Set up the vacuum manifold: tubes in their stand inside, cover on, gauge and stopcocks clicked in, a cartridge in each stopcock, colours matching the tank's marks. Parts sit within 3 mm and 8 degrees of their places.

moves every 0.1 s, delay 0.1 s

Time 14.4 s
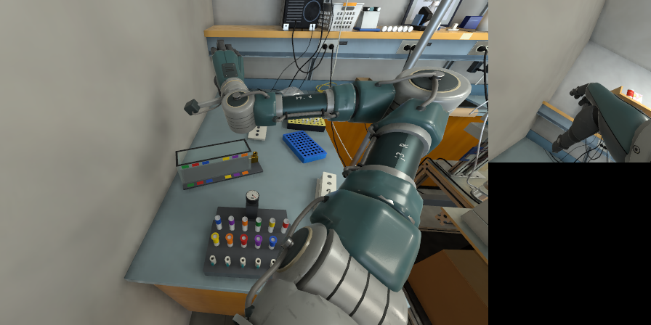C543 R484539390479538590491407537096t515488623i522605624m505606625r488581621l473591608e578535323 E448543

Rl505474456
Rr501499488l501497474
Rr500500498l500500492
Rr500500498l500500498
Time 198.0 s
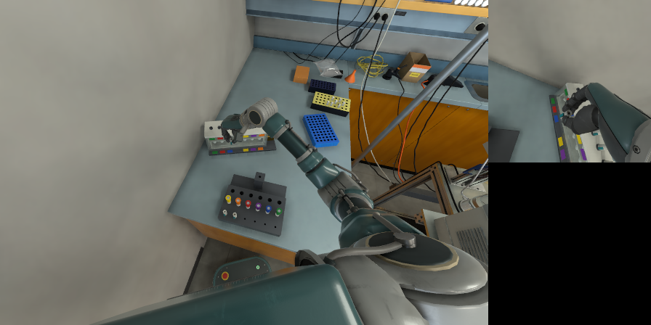C559 R489638368496600503414495551006t515536624i523556626m507557625r490542558l478541553e565612297 E487558

R489496555501494501500
R489498555501495500500
R489499550501496500500
R491500541
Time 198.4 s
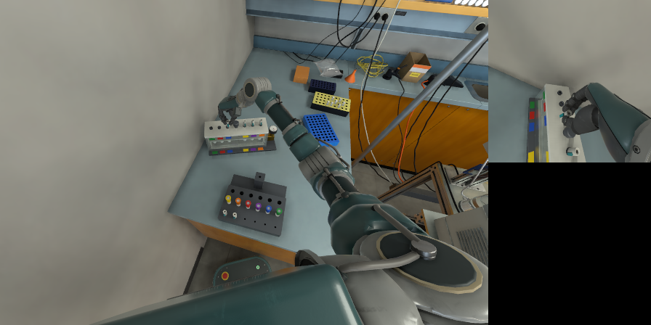C559 R485637390495600503411494545006t515536624i523556626m507557625r490542558l478541553e550601310 E487558

R494500528501499500500
R497500516
R498500507
R499500502
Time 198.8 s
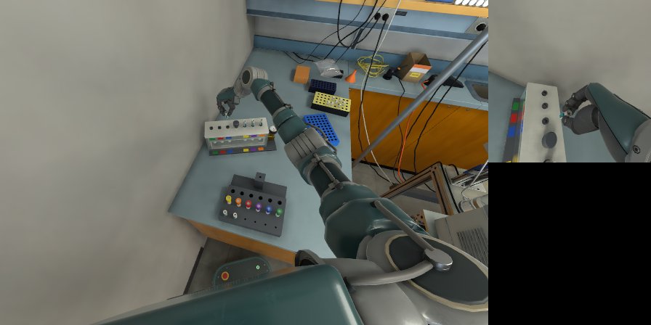C559 R483637399494600503410493544006t515536624i523556626m507557625r490542558l478541553e543594315 E487558

R499500500
hold
hold
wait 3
R500499496
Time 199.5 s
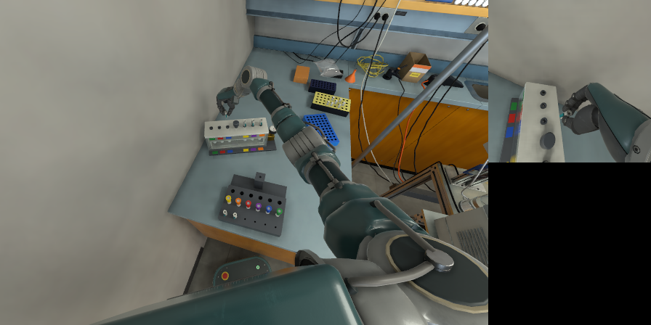C559 R483637400494600503410493544006t515536624i523556626m507557625r490542558l478541553e542594315 E487558

hold
hold
hold
hold
hold
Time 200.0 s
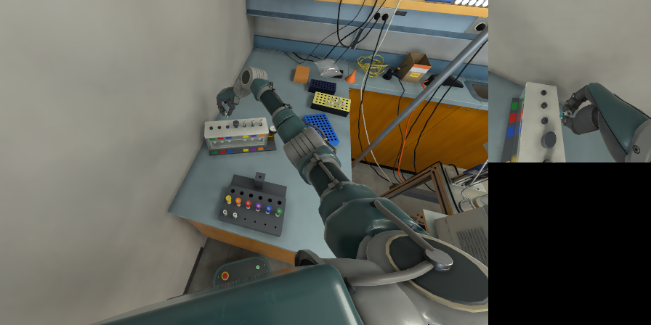C559 R483637399494600503410493544006t515536624i523556626m507557625r490542558l478541553e543594315 E487558

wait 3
R500499491500501499500
R501501485500502499500
R502503482501503500500
R501504483501502500500
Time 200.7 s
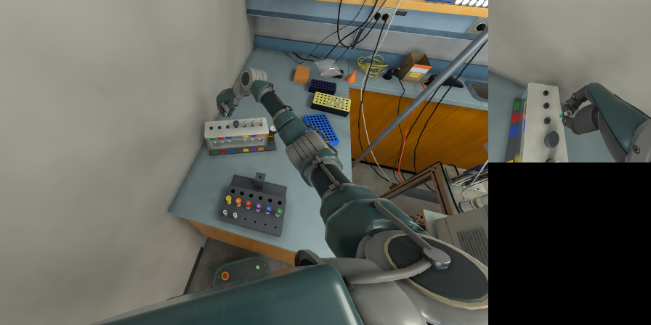C559 R484638396495600504411494545006t515536624i523556626m507557625r490542558l478541553e547599312 E487558

R500506487500502500500
R499507492
R500506495
R500505497
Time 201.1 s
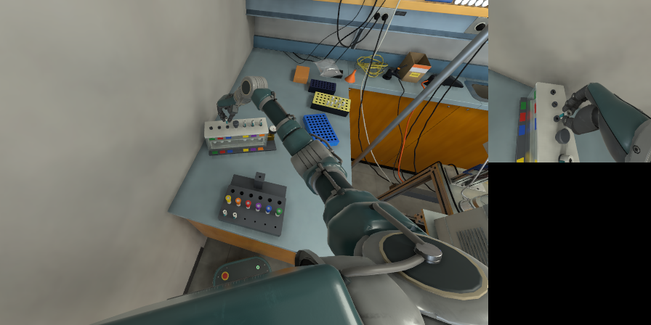C559 R484641392495600504412494547006t515536624i523556626m507557625r490542558l478541553e549602310 E487558

R500505498
R499506498
R499506498
R499505498
